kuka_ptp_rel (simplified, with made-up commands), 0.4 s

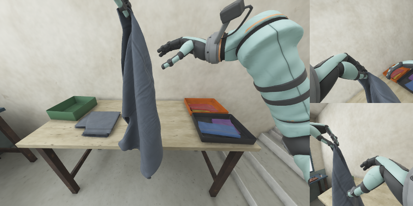R joints 88 50 -20 107 92 -73 101, 505 -24 1324, 8 89 -45, 93 9 35, 71, tips 12 -3 105, 18 81 105, 3 81 105. L joints 125 59 -45 86 108 -93 85, 509 67 1426, 38 -47 -80, -86 13 -49, 0, tips 12 -33 106, 18 -43 106, 3 -43 106. Torso joints 199. Base. Head 0 18. Camera 184 0 1350, 88 0 -48, 0 -100 0

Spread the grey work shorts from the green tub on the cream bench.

R: PTP_REL {A1 0.09, A2 -0.09, A3 -0.06, A4 -0.11, A5 -0.05, A6 -0.01, A7 -0.01}
R: GRIP(70.2)
